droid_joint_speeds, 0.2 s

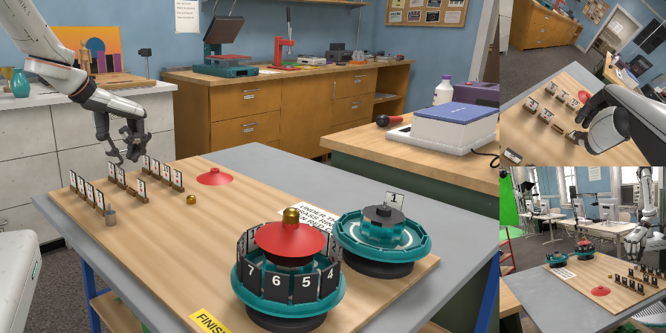R joints -70 14 120 -76 35 90, 341 509 135, 8 4 -100, 89 45 9, 16, tips 21 48 177, 33 85 178, 9 85 178, -14 57 93, -30 55 85. Torso joints 518. Base. Camera 335 -515 465, 29 89 -34, 95 -31 2

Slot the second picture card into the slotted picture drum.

[-0.55, 0.10, -0.11, 0.00, 0.53, 0.20, 0.88, 0.000, 0.000, 0.000, 0.000, 0.000, 0.000, 0.000, 0.000, 0.000, 0.000, 0.000, 0.000, 0.000, 0.000, 0.000, 0.000, 0.000, 0.000, 0.00]
